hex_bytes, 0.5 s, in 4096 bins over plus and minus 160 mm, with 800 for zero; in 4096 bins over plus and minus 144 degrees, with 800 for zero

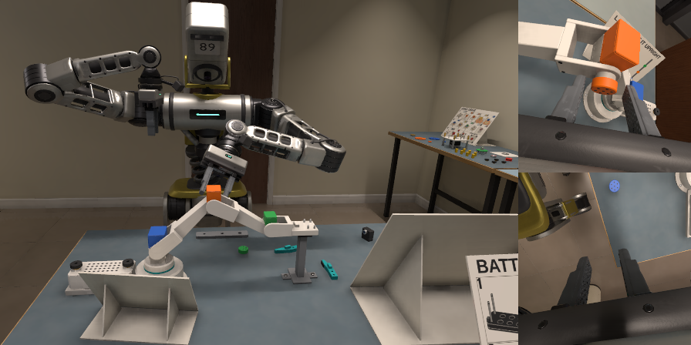R -310 186 1028, 0 100 0, 8 0 -100, 35. L -101 299 808, -19 60 -78, -90 -42 -11, 47. Base. Camera 513, 1 28 96, 100 -4 0

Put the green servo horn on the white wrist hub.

800800800800800800AEA6DF63A6367F478A8AA850800800800
